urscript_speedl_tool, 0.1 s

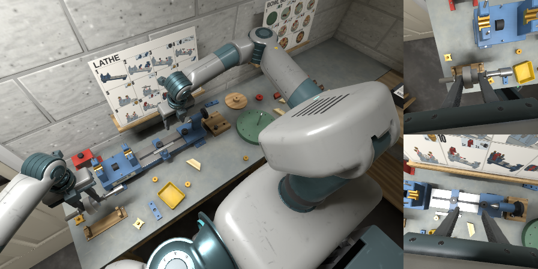R -105 692 547, -15 97 20, 83 1 56, 62. L -378 731 226, 0 100 0, 82 0 57, 40. Base. Camera 926, 1 82 58, 100 -1 0

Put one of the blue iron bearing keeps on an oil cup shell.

speedl(in_tool([0.023, 0.193, 0.012, -0.01, -0.10, 0.01]), a=5) # right
rq_move(124) # right
speedl(in_tool([0.036, 0.040, -0.061, 0.00, 0.00, 0.00]), a=5) # left
rq_move(196) # left
set_base([0.000, 0.000, 0.00])
